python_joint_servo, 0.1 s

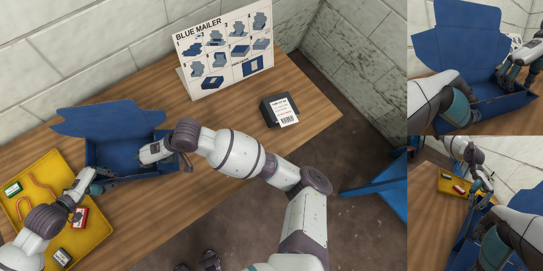R joints 48 42 -35 122 66 -72 -22, 556 -82 69, 4 7 -100, 32 95 8, 70, tips 18 -6 152, 30 80 152, 6 90 152. L joints 45 57 -45 124 53 -38 45, 563 86 58, -9 -57 -82, -95 31 -11, 0, tips 21 -46 153, 30 -64 155, 5 -63 154. Torso joints 468. Base. Camera 286 -161 978, 30 -13 -94, -41 -91 0
right.servo_j([0.844, 0.734, -0.606, 2.134, 1.156, -1.251, -0.378])
right.gripper.move(0.070)
right.move_thumb(0.018, -0.006, 0.152)
right.move_index(0.030, 0.080, 0.152)
right.move_middle(0.006, 0.090, 0.152)
left.servo_j([0.791, 0.987, -0.783, 2.168, 0.933, -0.672, 0.782])
left.gripper.move(0.000)
left.move_thumb(0.021, -0.046, 0.153)
left.move_index(0.030, -0.064, 0.155)
left.move_middle(0.005, -0.063, 0.154)
torso.move(0.468)
base.move(0.000, 0.000, 0.000)

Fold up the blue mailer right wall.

right.servo_j([0.802, 0.740, -0.573, 2.138, 1.181, -1.181, -0.396])
right.gripper.move(0.051)
right.move_thumb(0.022, 0.017, 0.154)
right.move_index(0.030, 0.098, 0.155)
right.move_middle(0.006, 0.102, 0.154)
left.servo_j([0.790, 0.974, -0.790, 2.163, 0.927, -0.671, 0.780])
left.move_thumb(0.025, -0.075, 0.141)
left.move_index(0.029, -0.043, 0.145)
left.move_middle(0.006, -0.054, 0.149)
